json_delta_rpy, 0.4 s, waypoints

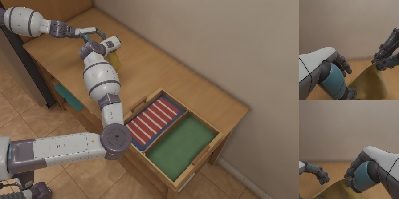R 851 48 203, 25 51 -82, 96 -26 14, 0, tips 20 51 152, 29 69 157, 7 54 151. L 852 146 155, 22 -54 -82, -98 -8 -20, 44, tips 22 -26 153, 30 -91 155, 6 -90 155. Base. Camera 291 -826 1114, 41 42 -81, 70 -71 -1

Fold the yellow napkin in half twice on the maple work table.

{"right": {"position": {"x": -0.2, "y": 0.2, "z": -0.1}, "thumb": {"thumb_x": 5.2, "thumb_y": 27.9, "thumb_z": -13.0}, "index": {"index_x": -0.8, "index_y": -28.1, "index_z": -11.9}, "middle": {"middle_x": 0.1, "middle_y": -2.8, "middle_z": -1.5}}, "left": {"position": {"x": -2.2, "y": -1.0, "z": 0.0}, "grip": 0.28, "thumb": {"thumb_x": 0.1, "thumb_y": -6.6, "thumb_z": 0.0}, "index": {"index_x": 0.0, "index_y": 6.4, "index_z": -0.5}, "middle": {"middle_x": 0.0, "middle_y": 6.2, "middle_z": -0.2}}, "base": {"forward": -0.2, "left": 0.0, "turn_left": 0.0}}
